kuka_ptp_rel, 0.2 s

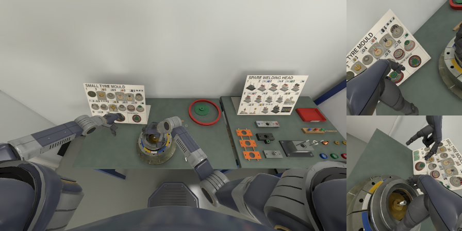R joints -42 18 9 74 22 -62 -43, 417 123 134, 1 2 -100, 34 94 2, 96, tips 16 -22 118, 21 114 120, 4 115 122, -12 110 120, -28 104 102. L joints 76 76 -125 91 47 -23 36, 471 340 172, 0 0 -100, -98 17 0, 96, tips 15 8 124, 24 -102 125, 6 -102 126, -10 -40 66, -21 -39 60. Torso joints 831. Base. Head 0 56. Camera 105 4 830, 56 0 -83, 0 -100 0

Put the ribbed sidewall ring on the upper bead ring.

R: PTP_REL {A1 -0.17, A2 -0.02, A3 -0.23, A4 -2.95, A5 0.52, A6 2.90, A7 -0.91}
R: SET_thumb({thumb_x -1.1, thumb_y -0.1, thumb_z 0.1})
R: SET_middle({middle_x 0.3, middle_y 1.3, middle_z -1.0})
R: SET_ring({ring_x 1.2, ring_y 0.2, ring_z 0.3})
L: PTP_REL {A1 0.04, A2 0.03, A3 -0.05, A4 -0.02, A5 0.06, A6 0.10, A7 -0.05}
L: GRIP(96.0)
